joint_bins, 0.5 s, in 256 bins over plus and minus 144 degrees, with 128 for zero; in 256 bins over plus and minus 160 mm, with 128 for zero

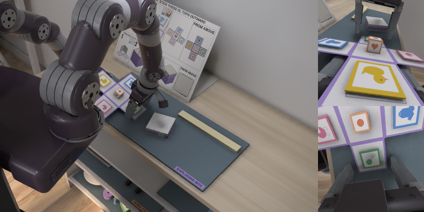R joints 1 49 47 70 59 22 -139, 447 -125 840, 5 32 -95, 99 -15 0, 86. L joints 0 94 26 33 -107 -76 -152, 463 -17 829, -14 -93 -34, -99 15 0, 94. Torso joints 830. Base. Camera -425 -655 1816, 64 33 -69, 47 -88 1

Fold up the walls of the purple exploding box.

124 128 126 130 131 128 129 143 128 129 127 127 128 128 128 255 131 128 128 128
